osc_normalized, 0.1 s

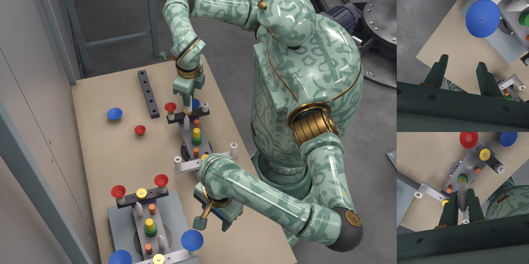R 388 29 256, 0 -1 -100, -53 -85 1, 16. L 380 426 263, 0 0 -100, 61 -79 0, 50. Base. Camera 503 857 1223, -10 -59 -80, -99 16 1

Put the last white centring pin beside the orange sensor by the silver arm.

[-0.072, 0.111, -0.074, 0.000, 0.000, 0.000, 0.99, 0.000, 0.000, 0.000, 0.000, 0.000, 0.000, 0.10, 0.000, 0.000, 0.000]
